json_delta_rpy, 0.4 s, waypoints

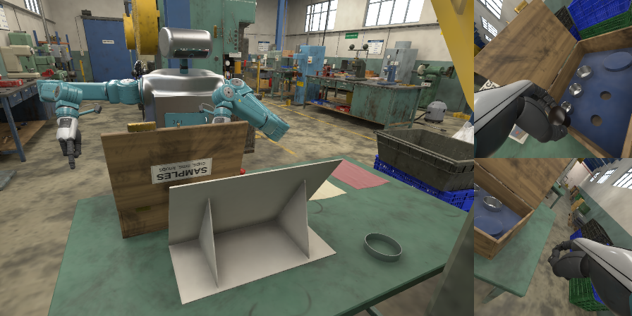R 418 -386 159, 0 0 -100, 100 -2 0, 0, tips 33 78 95, 29 110 121, 6 40 64. L 472 84 158, -1 0 -100, -96 27 1, 35, tips 15 -20 124, 21 -71 125, 4 -68 125. Base. Camera 1305 -43 502, -90 22 -38, 23 97 2

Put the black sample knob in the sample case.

{"right": {"position": {"x": -0.3, "y": -0.2, "z": 0.0}, "rotation": {"roll": 0.1, "pitch": 0.0, "yaw": 0.0}, "thumb": {"thumb_x": 0.2, "thumb_y": 0.1, "thumb_z": 0.2}, "index": {"index_x": -0.2, "index_y": 0.3, "index_z": -0.3}, "middle": {"middle_x": 0.0, "middle_y": 0.1, "middle_z": 0.0}}, "left": {"position": {"x": -14.4, "y": -41.4, "z": -26.8}, "rotation": {"roll": -0.2, "pitch": -0.2, "yaw": -3.8}, "grip": 0.20, "thumb": {"thumb_x": 1.1, "thumb_y": -18.5, "thumb_z": -3.8}, "index": {"index_x": -0.8, "index_y": 12.1, "index_z": -2.9}, "middle": {"middle_x": 0.4, "middle_y": 5.7, "middle_z": -1.8}}}
